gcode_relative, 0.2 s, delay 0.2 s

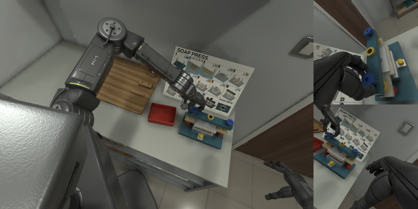R 543 -188 250, -10 26 -96, 72 68 12, 81, tips 13 -10 103, 18 89 104, 3 90 105, -11 90 102, -24 88 86. L 532 165 172, -2 2 -100, -91 40 3, 25, tips 12 -22 104, 20 -59 105, 5 -60 105, -8 -34 51, -17 -33 46. Base. Camera 187 -57 753, 29 47 -83, 88 -47 4

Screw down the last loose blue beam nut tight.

T1 G91 G1 X-0.3 Y0.0 Z0.2
T2 G91 G1 X0.0 Y0.8 Z-0.3 A0.0 B0.0 C-22.4 S10.6
T2 M100 (little) -0.3 0.0 -1.2
M100 (base) 0.0 -0.1 0.0
